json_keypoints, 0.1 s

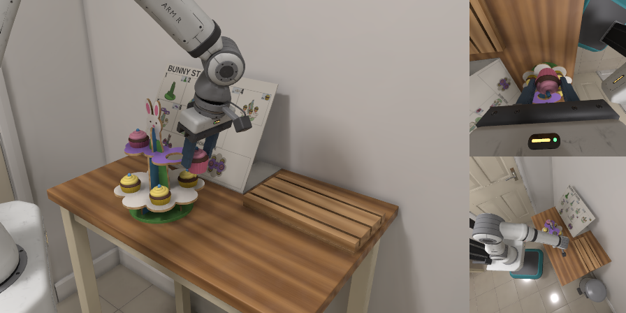R 484 103 185, -14 31 -94, -92 -40 0, 50. Base. Camera 210 -640 553, 40 81 -42, 90 -44 0
{"arm": {"points": [500.0, 65.9, 297.6, 515.5, 116.6, 184.4, 451.7, 88.7, 184.6]}, "base": [0.0, 0.0, 0.000]}

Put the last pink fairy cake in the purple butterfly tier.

{"arm": {"points": [491.1, 111.8, 323.7, 504.0, 163.3, 211.0, 443.3, 135.4, 211.1]}, "base": [-0.2, 0.0, 0.001]}
